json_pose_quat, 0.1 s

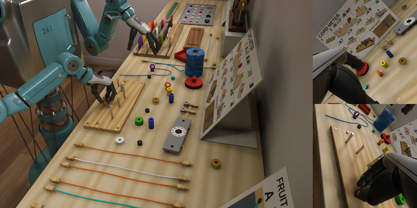R 342 -59 39, -1 0 -100, 70 72 -1, 8, tips 16 34 124, 21 54 125, 3 60 125. L 436 142 181, 0 0 -100, -100 0 0, 96, tips 15 12 123, 21 -106 124, 4 -106 125. Base. Camera 814 -808 643, -26 77 -59, 95 31 -1
{"right": {"position": [0.342, -0.059, 0.039], "rotation": [0.002, -0.375, -0.927, 0.002], "gripper": 0.008, "thumb": [0.016, 0.034, 0.124], "index": [0.021, 0.054, 0.125], "middle": [0.003, 0.060, 0.125]}, "left": {"position": [0.436, 0.142, 0.181], "rotation": [0.000, 0.707, -0.707, 0.000], "gripper": 0.096, "thumb": [0.015, 0.012, 0.123], "index": [0.021, -0.106, 0.124], "middle": [0.004, -0.106, 0.125]}, "base": [0.000, 0.000, 0.000]}

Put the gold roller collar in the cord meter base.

{"right": {"position": [0.342, -0.059, 0.036], "gripper": 0.000, "thumb": [0.015, 0.048, 0.119], "index": [0.021, 0.051, 0.123], "middle": [0.004, 0.051, 0.120]}, "left": {"position": [0.437, 0.142, 0.181]}}
